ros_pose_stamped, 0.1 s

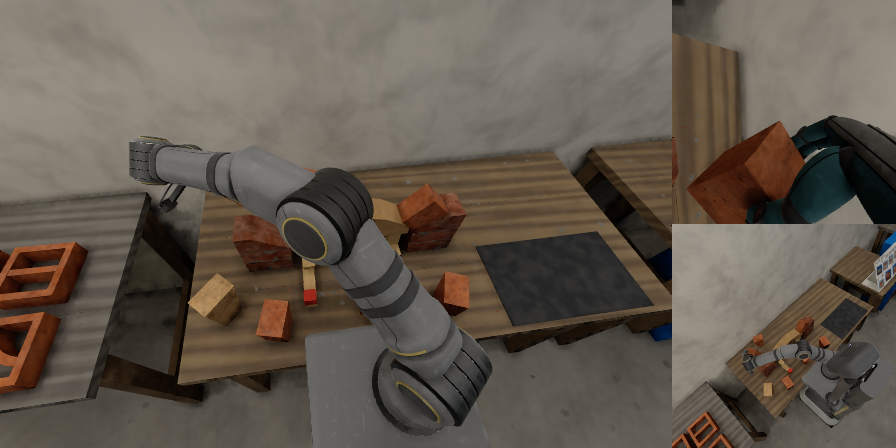R 511 315 283, 13 -59 -80, 94 33 -10, 52, tips 14 7 105, 17 71 106, 3 71 105. Base. Head -8 55. Camera 12 150 773, 57 -8 -82, -14 -99 0
pose: {position: {x: 0.5111, y: 0.3152, z: 0.2833}, orientation: {x: 0.534, y: 0.783, z: -0.219, w: 0.230}}
gripper: {position: 0.0517}
thumb: {thumb_x: 0.0139, thumb_y: 0.0067, thumb_z: 0.1047}
index: {index_x: 0.0175, index_y: 0.0710, index_z: 0.1056}
middle: {middle_x: 0.0029, middle_y: 0.0710, middle_z: 0.1051}
base: {forward: 0.0000, left: 0.0000, turn_left: 0.000}
head: {pan: -0.141, tilt: 0.960}

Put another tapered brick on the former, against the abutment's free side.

pose: {position: {x: 0.4720, y: 0.2812, z: 0.2645}, orientation: {x: 0.601, y: 0.684, z: -0.291, w: 0.292}}
gripper: {position: 0.0369}
thumb: {thumb_x: 0.0129, thumb_y: 0.0406, thumb_z: 0.0967}
index: {index_x: 0.0167, index_y: 0.0483, index_z: 0.1017}
middle: {middle_x: 0.0032, middle_y: 0.0577, middle_z: 0.1023}
base: {forward: 0.0001, left: 0.0000, turn_left: 0.000}
